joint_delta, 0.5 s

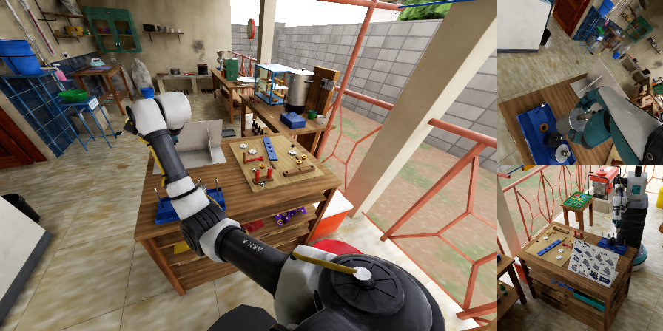R joints 61 -9 86 -4 -106 -4, 631 -161 1084, 0 -1 -100, 99 12 0, 41, tips 15 17 124, 24 74 126, 6 73 126, -10 43 56, -22 41 51. Torso joints 320. Base. Head -40 36. Camera 89 -58 1432, 59 -52 -62, -64 -76 4

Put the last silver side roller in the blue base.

R390476492475616493485t503535490i498482496m499483494r500500500l501500501 B500500500
